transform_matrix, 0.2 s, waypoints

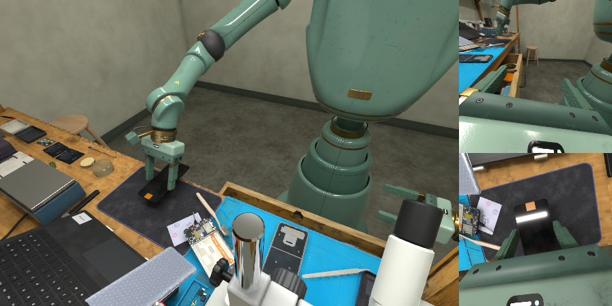R 577 -417 61, 41 -1 -91, 1 -100 1, 69. L 361 132 39, -10 -99 -7, -98 11 -16, 110. Camera 859 -9 524, -65 -40 -64, -49 87 -5
right matrix: 0.914 0.005 0.405 0.577 0.010 -1.000 -0.011 -0.417 0.405 0.014 -0.914 0.061; gripper: 0.069
left matrix: -0.165 -0.981 -0.098 0.361 -0.054 0.108 -0.993 0.132 0.985 -0.159 -0.070 0.039; gripper: 0.110

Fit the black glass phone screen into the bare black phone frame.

right matrix: 0.915 0.005 0.404 0.580 0.010 -1.000 -0.010 -0.399 0.404 0.013 -0.915 0.064; gripper: 0.065
left matrix: -0.166 -0.981 -0.098 0.361 -0.053 0.108 -0.993 0.132 0.985 -0.159 -0.070 0.039
